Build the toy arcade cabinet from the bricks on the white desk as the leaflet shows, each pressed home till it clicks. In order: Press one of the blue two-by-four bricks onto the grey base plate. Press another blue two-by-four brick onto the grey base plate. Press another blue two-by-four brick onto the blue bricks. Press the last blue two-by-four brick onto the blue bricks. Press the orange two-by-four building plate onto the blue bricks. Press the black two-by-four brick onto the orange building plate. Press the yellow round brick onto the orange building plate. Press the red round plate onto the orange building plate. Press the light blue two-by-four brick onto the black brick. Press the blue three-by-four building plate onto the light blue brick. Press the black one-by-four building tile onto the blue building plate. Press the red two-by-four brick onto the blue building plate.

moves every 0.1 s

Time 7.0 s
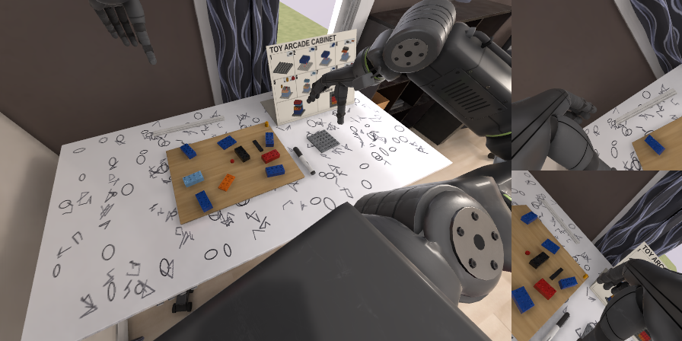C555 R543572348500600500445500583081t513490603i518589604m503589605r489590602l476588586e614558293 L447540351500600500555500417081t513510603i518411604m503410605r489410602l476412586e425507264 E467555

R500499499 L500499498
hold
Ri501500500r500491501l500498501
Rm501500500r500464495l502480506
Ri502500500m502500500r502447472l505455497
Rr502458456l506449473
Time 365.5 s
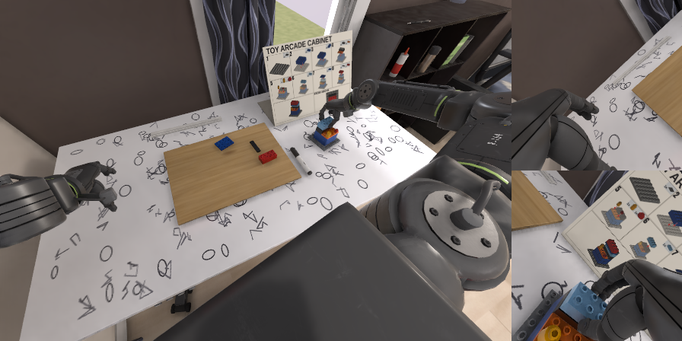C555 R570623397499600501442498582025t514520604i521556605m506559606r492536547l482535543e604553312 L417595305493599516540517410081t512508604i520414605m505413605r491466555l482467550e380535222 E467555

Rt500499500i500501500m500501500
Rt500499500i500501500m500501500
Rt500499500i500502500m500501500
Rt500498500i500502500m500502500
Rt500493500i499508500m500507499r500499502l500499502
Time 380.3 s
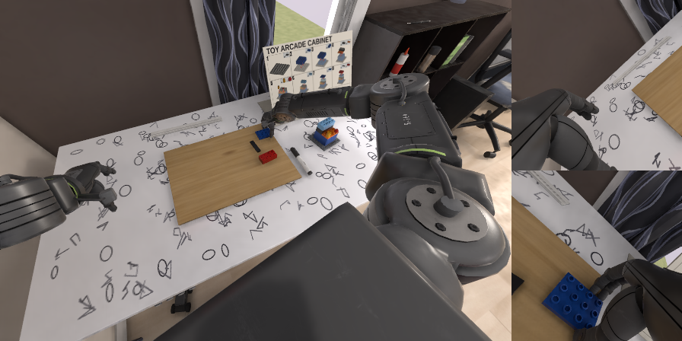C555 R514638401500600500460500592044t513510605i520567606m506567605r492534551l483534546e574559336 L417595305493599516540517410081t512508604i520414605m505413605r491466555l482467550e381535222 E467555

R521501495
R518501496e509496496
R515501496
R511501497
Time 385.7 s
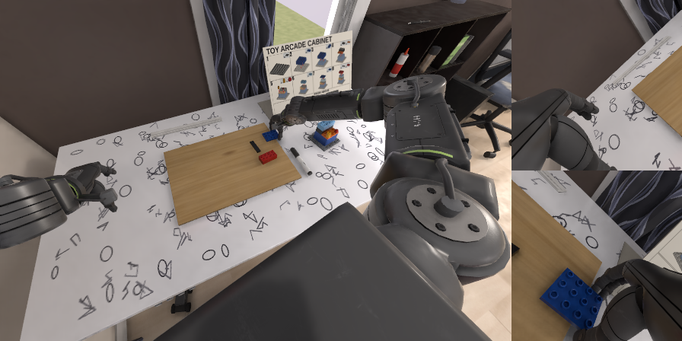C555 R522640399500600499460501592045t513509605i520567606m505567605r492534556l482533551e579558333 L417595305493599516540517410081t512508604i520414605m505413605r491466555l482467550e381535222 E467555

Ri500499500m500499500
Rt500505499i500499499m500498499r500500499l500500499
Rt500510499i500498499m500496499r500500497l501500498
Rt500509499
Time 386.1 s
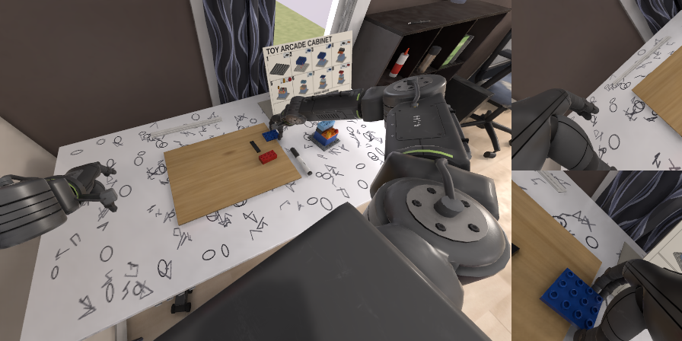C555 R522640399500600499460501592044t513510604i520567605m505567605r492534554l482533549e579558333 L417595305493599516540517410081t512508604i520414605m505413605r491466555l482467550e381535222 E467555

Ri499496500m500495500r500500498l501500498
Ri499495500r500500498l500500498
Rr500500498l500500498
Rt501508500r500500498l500500498
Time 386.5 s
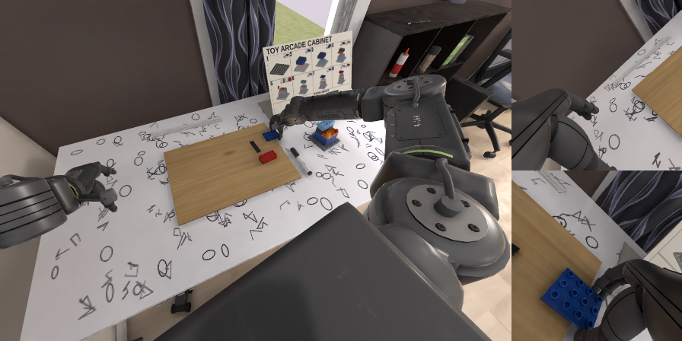C555 R522640399500600499460501592044t513510604i520566605m505566606r492534552l482533547e579558333 L417595305493599516540517410081t512508604i520414605m505413605r491466555l482467550e381535222 E467555

hold
Ri500497500r500500498l500501498
hold
hold
R501499499t500508499r500501499l500501499
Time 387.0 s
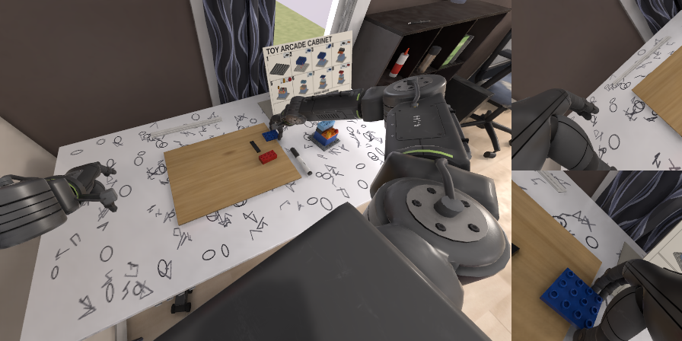C555 R522640399500600499460501592044t513510605i520566606m505566606r492534549l482534545e579558333 L417595305493599516540517410081t512508604i520414605m505413605r491466555l482467550e381535222 E467555

R502499500
R503500500
R503500500
hold
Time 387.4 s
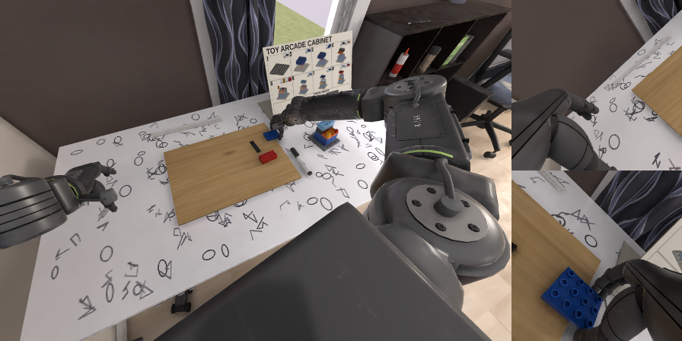C555 R523640399500600499460501592044t513510604i520566606m506566606r492535549l482535544e580558333 L417595305493599516540517410081t512508604i520414605m505413605r491466555l482467550e381535222 E467555

R502499500
hold
hold
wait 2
Rt500504500i500498500m500498499
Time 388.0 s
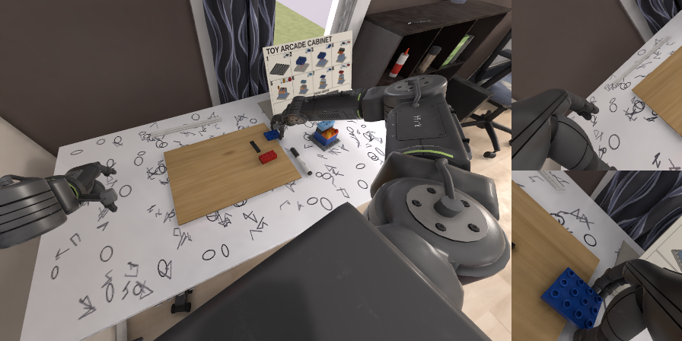C555 R523640400500600499460501592044t513510604i520566606m506566606r492535549l482535544e580558333 L417595305493599516540517410081t512508604i520414605m505413605r491466555l482467550e381535222 E467555

Rt501500500i500499500m500499500
Rt500499500i500501500m500501500
Rt500499500i500502500m500502500
Rt500498500i500503500m500503500
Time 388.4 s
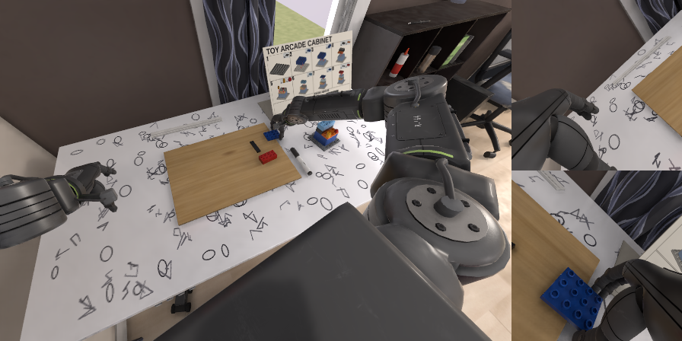C555 R523640400500600499460501592047t513508604i520567606m506567606r492535549l482535544e580558333 L417595305493599516540517410081t512508604i520414605m505413605r491466555l482467550e381535222 E467555

Rt500497500i500503500m500503500
Rt500497500i500505500m500506500r500500502l500499502
Rt499498500r500498503l500498503
Rm500503500r500498503
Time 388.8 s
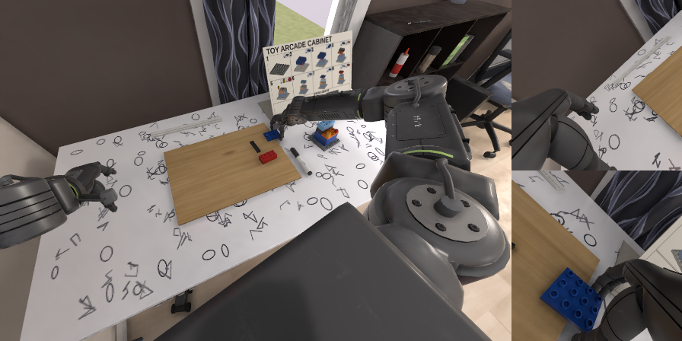C555 R523640400500600499460501592055t513505605i520572606m506573606r492534551l482533546e580558333 L417595305493599516540517410081t512508604i520414605m505413605r491466555l482467550e381535222 E467555

Rt499500500r500499503l501499502
Rl501499502
Rl500500501
R499499498r500500501l500500501
R498499497r500500501l500500501
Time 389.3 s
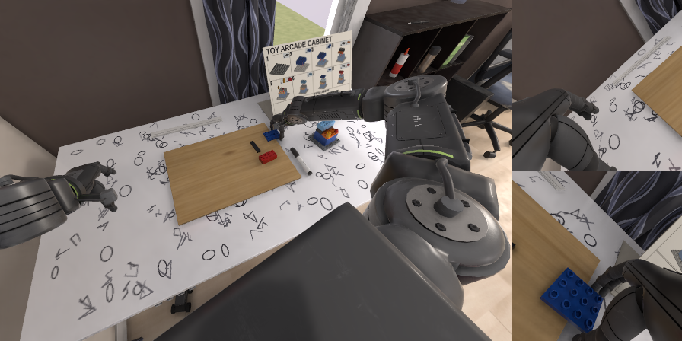C555 R523640399500600499460501592056t512505605i520573606m506574606r492533554l482532548e580558333 L417595305493599516540517410081t512508604i520414605m505413605r491466555l482467550e381535222 E467555

R497499497
R497498497r500501501l500500501
R497498497
Rl500501501
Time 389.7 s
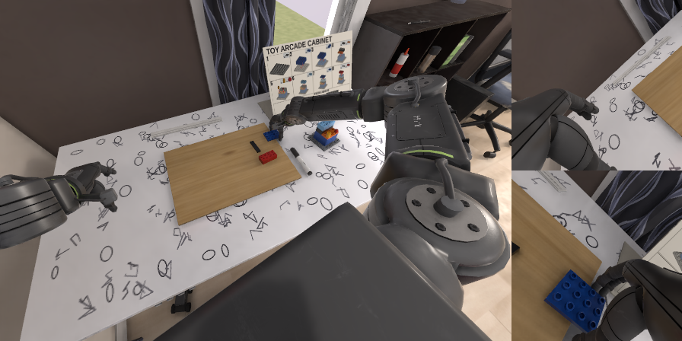C555 R522640399500600499460501592056t512505605i520573606m506574606r492534555l482532550e580558333 L417595305493599516540517410081t512508604i520414605m505413605r491466555l482467550e381535222 E467555

hold
hold
Rt500503500i500498500m500497500
Rt500505500i500496500m500495500
Rt500505500m500495500
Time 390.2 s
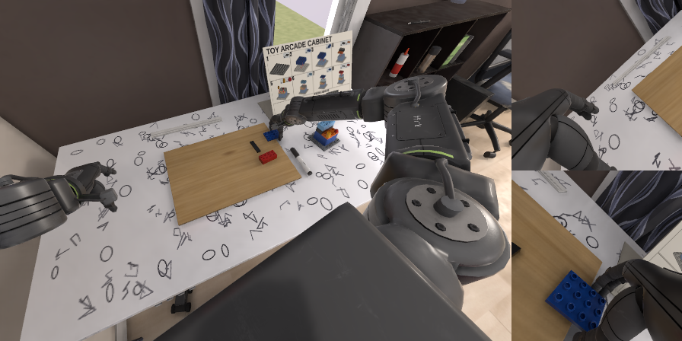C555 R522640399500600499460501592051t513507605i520571606m506571606r492534555l482533550e580558333 L417595305493599516540517410081t512508604i520414605m505413605r491466555l482467550e381535222 E467555

Rt500505500i500496500m500495500
Rt500504500i500496500m500494500
Rt500499500i500495500m500499500
Rt500501500i500500499m500499499
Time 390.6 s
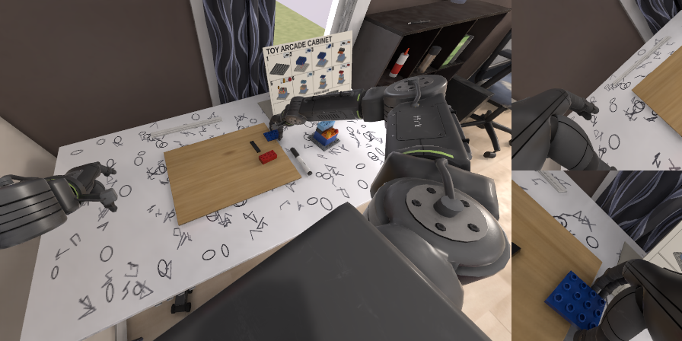C555 R522640399500600499460501592046t512509605i520567606m506567606r492534555l482533550e580558333 L417595305493599516540517410081t512508604i520414605m505413605r491466555l482467550e381535222 E467555

Rt501511499i500497499m500495498l500500499
Rt501520497i499494499m499491498r499500497l500500498
Rt502524495i499490499m499489497
Rl501500498
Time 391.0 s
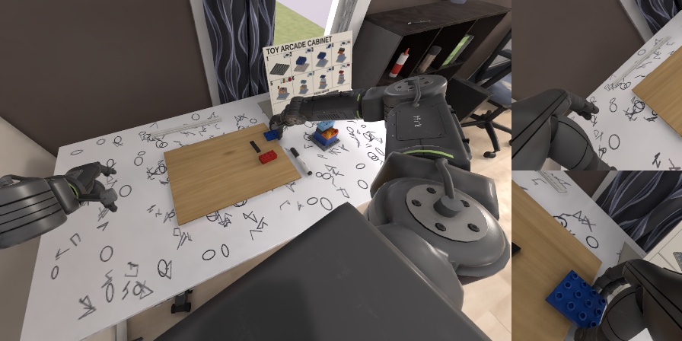C555 R522640399500600499460501592042t513512604i520567605m505567605r491534553l482533548e580558333 L417595305493599516540517410081t512508604i520414605m505413605r491466555l482467550e381535222 E467555

Rt501523496i499488499m500487497r500500498l501501498
Rr500500498
Rt501523495r500500498l500500498
hold
Rr500500498l500500498
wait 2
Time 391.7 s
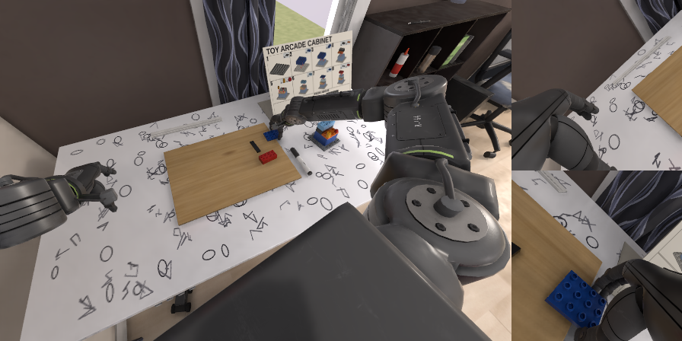C555 R522640399500600499460501592042t513512604i520567605m505566605r492534549l482534544e580558333 L417595305493599516540517410081t512508604i520414605m505413605r491466555l482467550e381535222 E467555

R500496498t501523495r500501498l500501498
R500494498
R500491499
R500490499
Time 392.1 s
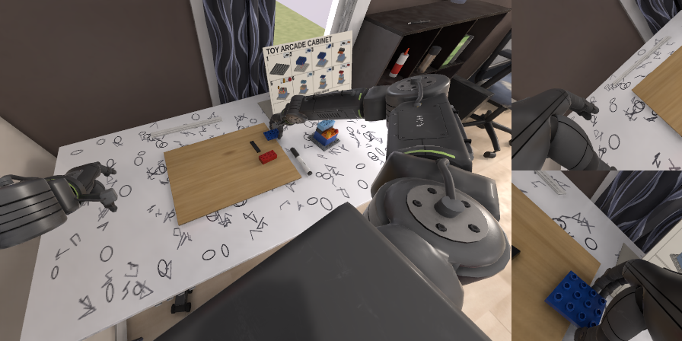C555 R522638398500600499460501592042t513512604i520567605m505566605r492535547l482535543e580558333 L417595305493599516540517410081t512508604i520414605m505413605r491466555l482467550e381535222 E467555

R500487499r500501500
R500486499
R500488499
R500493499
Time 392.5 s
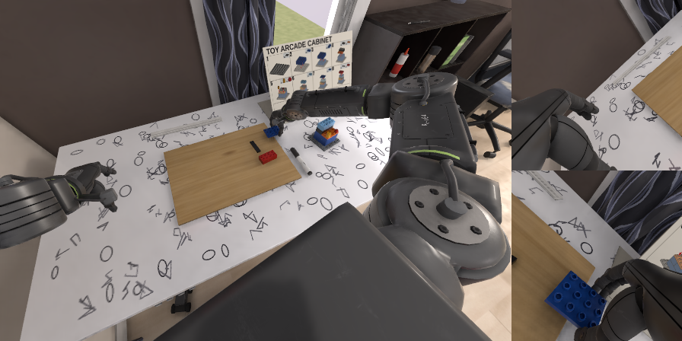C555 R522634399500600499460501592042t513512604i520567605m505566605r492536547l482535543e582556332 L417595305493599516540517410081t512508604i520414605m505413605r491466555l482467550e381535222 E467555

hold
hold
hold
R500496499
R500493499
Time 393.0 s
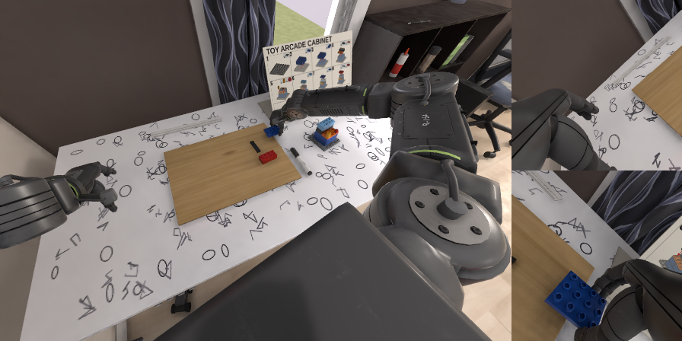C555 R522634399500600499460501592042t513512604i520567605m505566605r492536547l482535543e582556332 L417595305493599516540517410081t512508604i520414605m505413605r491466555l482467550e381535222 E467555

R500486499
R501481499
R505475499500499500500
R512472498500497500500t500523495
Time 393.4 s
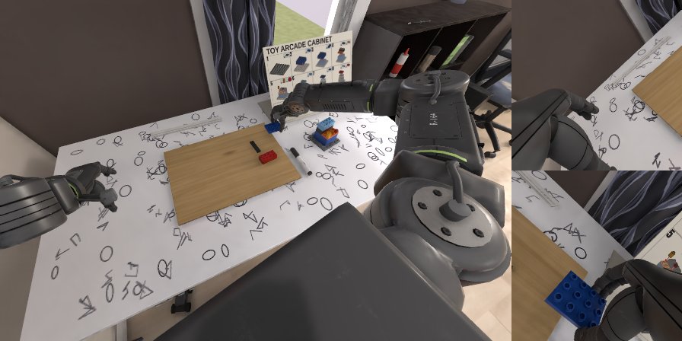C555 R523628398500600499460501591042t513512604i520567605m505566605r492536547l482535543e584555331 L417595305493599516540517410081t512508604i520414605m505413605r491466555l482467550e381535222 E467555

R524473497500495501500
R536477496500494501500
R546481496499492501500
R552485497499491501500
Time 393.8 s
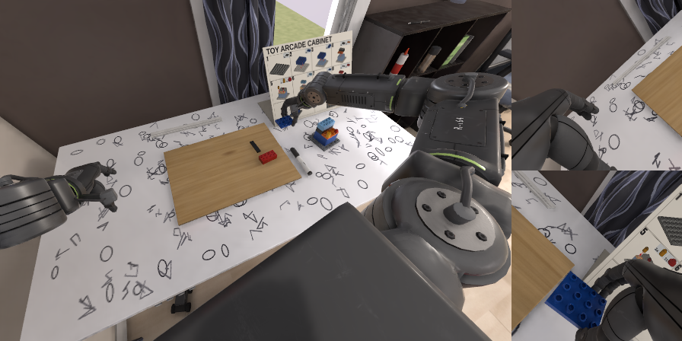C555 R535620398499600499453501588042t511512604i520566605m505566605r492536547l482535543e592553325 L417595305493599516540517410081t512508604i520414605m505413605r491466555l482467550e381535222 E467555

R556488498499491501500
R556490499499491502500
R553491499499491501500
R549492500499492501500
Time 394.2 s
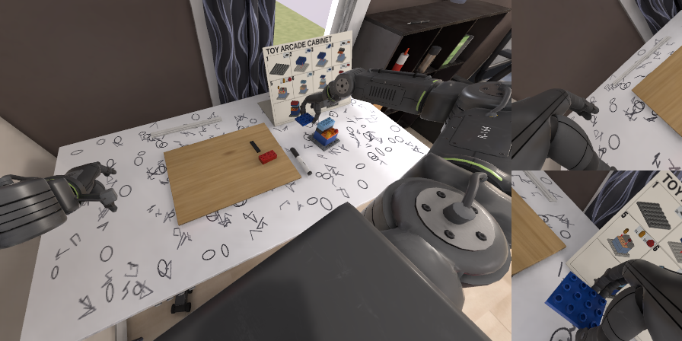C555 R553617398498600497444501583042t511512604i520566605m505566605r492536547l482535543e600552317 L417595305493599516540517410081t512508604i520414605m505413605r491466555l482467550e381535222 E467555

R544492500499494500500
R540493500499496500500
R537494500500497500500
R533496499
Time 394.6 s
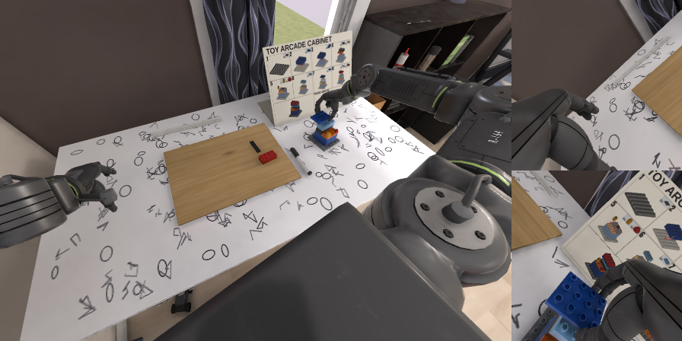C555 R566615398497600496440501580042t511512604i520566605m505566605r492536547l482535543e603552314 L417595305493599516540517410081t512508604i520414605m505413605r491466555l482467550e381535222 E467555

R529500498
R523503498
R516507498
R509509499t503523495
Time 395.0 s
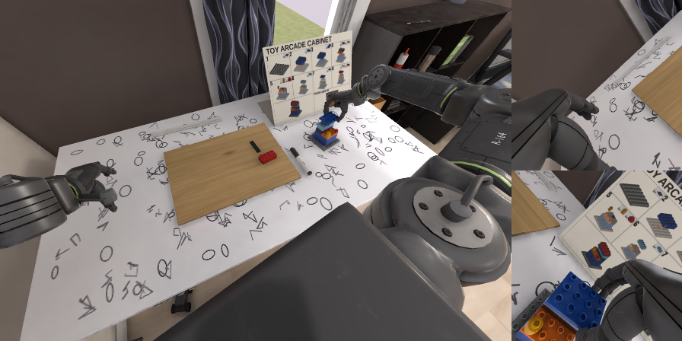C555 R573616398497600497440501580042t511512604i520566605m505566605r492536547l482535543e604552312 L417595305493599516540517410081t512508604i520414605m505413605r491466555l482467550e380535222 E467555

R504509499
R501507500
R500504499
hold
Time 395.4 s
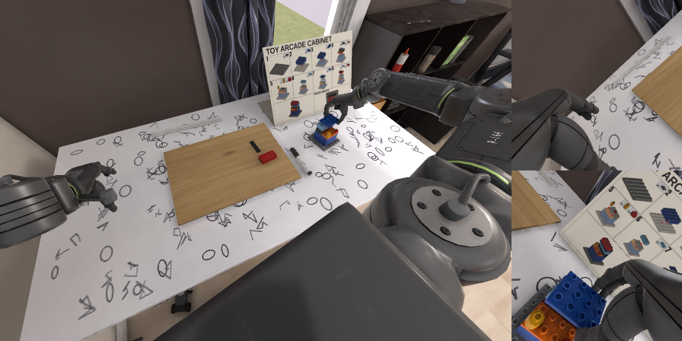C555 R574619398498600496440501580042t513512604i520567606m505566605r492536547l482535543e603552313 L417595305493599516540517410081t512508604i520414605m505413605r491466555l482467550e381535222 E467555

hold
hold
R499500498500501501500
R498501498501501501500
hold
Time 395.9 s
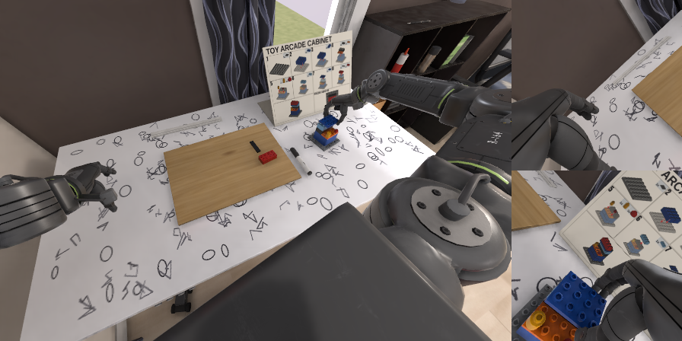C555 R574620398497600497440500580042t513512604i520567606m505566605r492536547l482535543e604552313 L417595305493599516540517410081t512508604i520414605m505413605r491466555l482467550e381535222 E467555

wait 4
R499499499
hold
hold
R499499498
hold
R500500498
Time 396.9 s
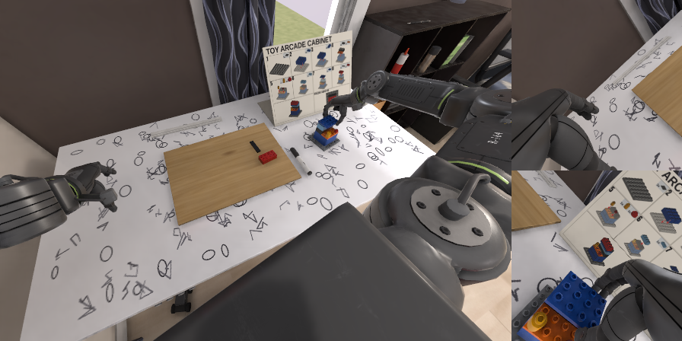C555 R574620398497600497440500580042t513512604i520567606m505566605r492536547l482535543e604552313 L417595305493599516540517410081t512508604i520414605m505413605r491466555l482467550e380535222 E467555

hold
R500502498
R500502498
R500502498
hold
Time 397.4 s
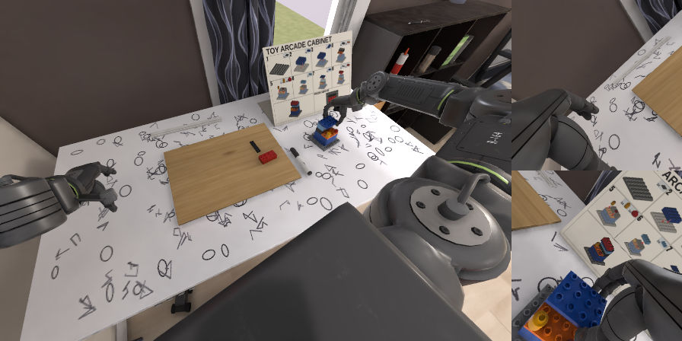C555 R574621398497600498440500580042t513512604i520567606m505566605r492536547l482535543e604552313 L417595305493599516540517410081t512508604i520414605m505413605r491466555l482467550e381535222 E467555

hold
R500501499
R501500499
R501500500
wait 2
Rt500523495
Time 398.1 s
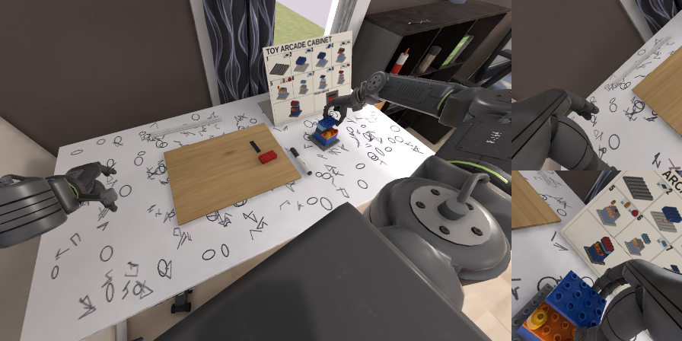C555 R574621398497600497440500580042t513512604i520566606m505566605r492536547l482535543e604552313 L417595305493599516540517410081t512508604i520414605m505413605r491466555l482467550e381535222 E467555

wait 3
R500501499
R500500499
R500499499
hold
hold
Rt500518497i500491499m500491498
Rt500506500i500497500m500497500
Rt500499500i500501500m500501500
Rt500499500i500501500m500501500
R500499499t500499500i500502500m500502500
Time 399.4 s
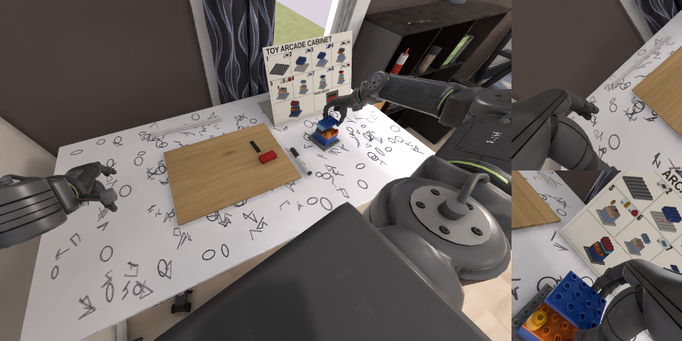C555 R574621398497600497440500580047t512509605i520568606m506568605r492536547l482535543e604552313 L417595305493599516540517410081t512508604i520414605m505413605r491466555l482467550e381535222 E467555

Rt500498500i500502500m500502500
Rt500494500i500505500m500505500r500500501l500500501
Rt500491500i500509500m500509500r500498503l501498502
Rt500494500i500507500m500507500r500499505l501498504
Rr500499503l500499503
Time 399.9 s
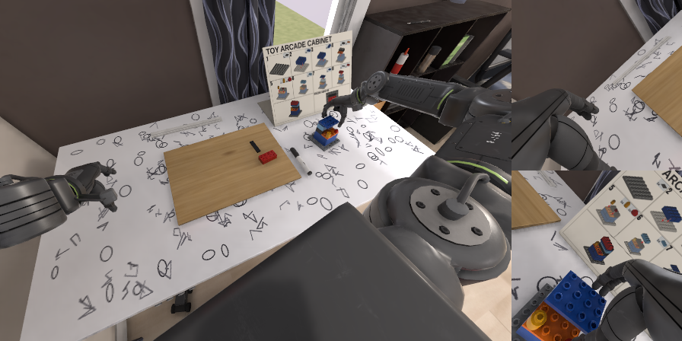C555 R574621398497600497440500580062t512502605i520577606m506576606r492534550l482533545e604552313 L417595305493599516540517410081t512508604i520414605m505413605r491466555l482467550e380535222 E467555

Rr500500502l500500502
R499498499r500500502l500500501
R499496499l500500501
R499492499r500500502l500500501
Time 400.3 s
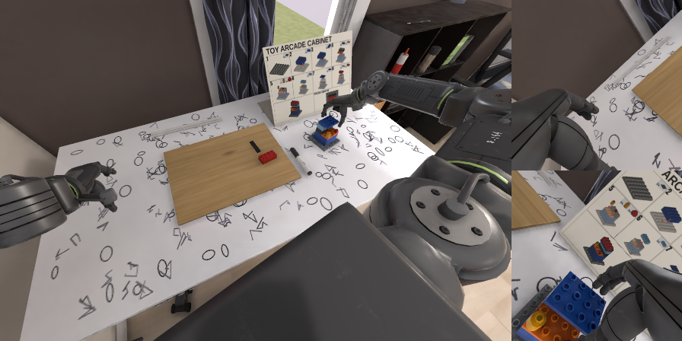C555 R574620398497600497440500580063t512501605i520577606m506577605r492534553l482533547e604552313 L417595305493599516540517410081t512508604i520414605m505413605r491466555l482467550e380535222 E467555

R500488498r500500502l500500501
R500485498r500500502l500500502
R500486498
R500490499
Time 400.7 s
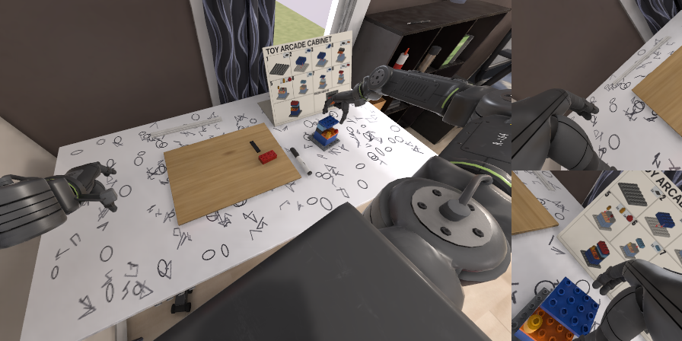C555 R574616398497600497440500580063t512501605i520577606m506577605r492534555l482533549e604552312 L417595305493599516540517410081t512508604i520414605m505413605r491466555l482467550e380535222 E467555

hold
hold
hold
R498498499t500502500i500499500m500497500
R496498498501501499500t500508500i500493500m500492500
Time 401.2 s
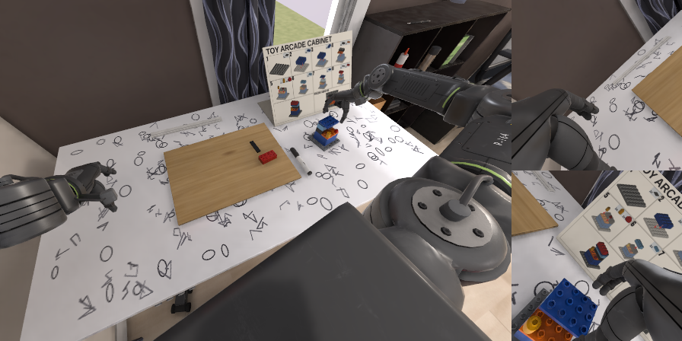C555 R574615398497600497440500580061t512502605i520577606m506575605r492534555l482533550e605552312 L417595305493599516540517410081t512508604i520414605m505413605r491466555l482467550e380535222 E467555

R494499498t500512500i500490500m500488500
R493499497501501499500t500511500i500490500m500488500
R494499498501501499500t500510500i500489500m500488500
R494499498501501499500t500510500i500488500m500487500
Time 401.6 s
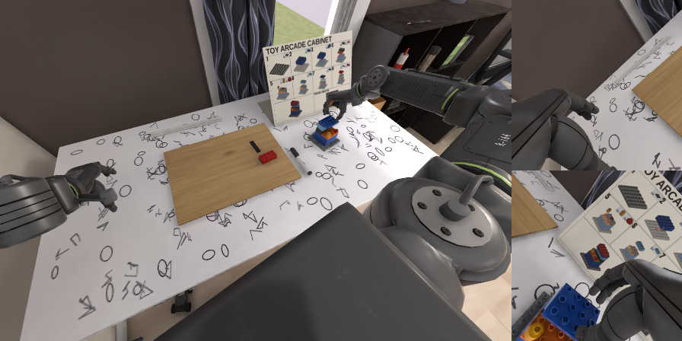C555 R572615398498600498441500581033t512516605i520563606m506560606r492534555l482533550e605552311 L417595305493599516540517410081t512508604i520414605m505413605r491466555l482467550e381535222 E467555

R494499498501501498500t500510500i500487500m500487500
R493499497t500510500i500487500m500494500
R493499497t500510500i500493500m500494500
R493500496501501499500t501504499i499496499m500496499
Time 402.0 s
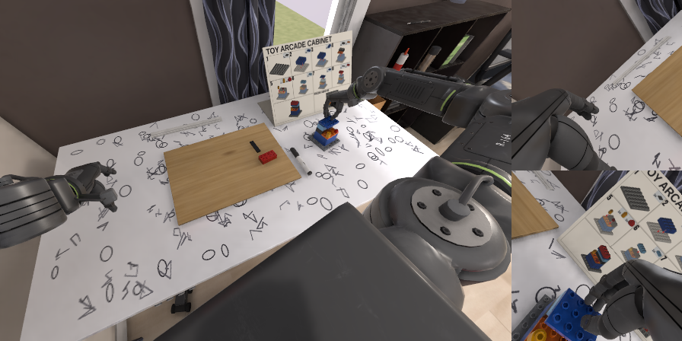C555 R570615397500600499442500582009t512528605i520549606m506549606r492534555l482533550e605552311 L417595305493599516540517410081t512508604i520414605m505413605r491466555l482467550e381535222 E467555

R495501497t502516494i498490496m499489495r500500498l501500499
R497503497t500502499i500497499m500498499r500499500l501500501
R499503498t501512496i499494498m499495498r500500499l500500499
R499504499t502520491i498491496m499492496r500500498l500500498
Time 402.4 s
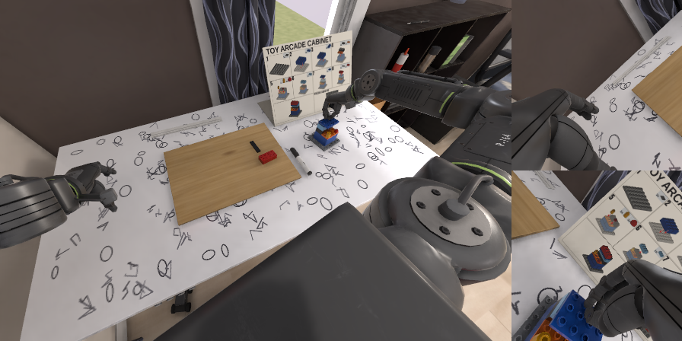C555 R569617397500600500443500582000t513537602i519544604m505543603r492534554l482533549e605552311 L417595305493599516540517410081t512508604i520414605m505413605r491466555l482467550e381535222 E467555

R500504499t503523488i497489495m499490494
R500506498t500494502i501503501m501504502r500500502l500500502
R501508498t500491504i501504502m501507503r500500502l500500501
R501511498l500500502
